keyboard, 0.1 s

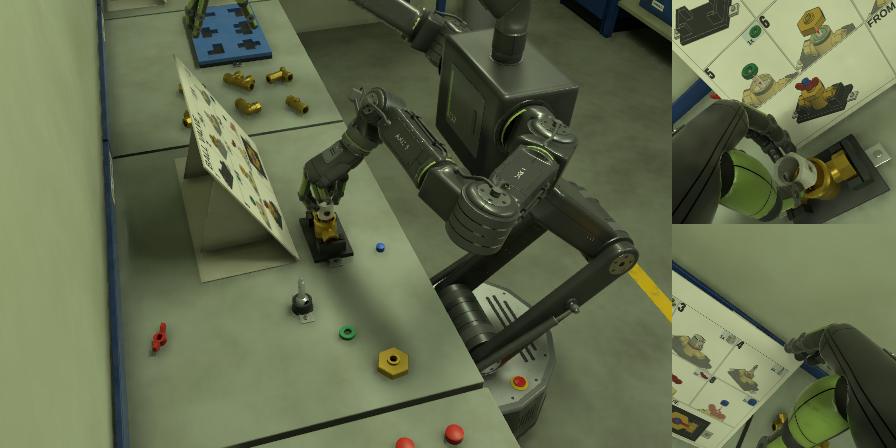R -229 594 1281, 0 100 0, -96 0 -28, 96, tips 15 -12 123, 21 106 124, 4 106 125, -13 107 122, -28 104 102. L -28 827 1015, -1 100 0, 96 0 27, 25, tips 15 -27 124, 23 -67 125, 6 -67 126, -10 -42 56, -22 -41 51. Base. Camera 928, -1 66 75, 100 1 0

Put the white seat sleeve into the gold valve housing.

L> f8 x15
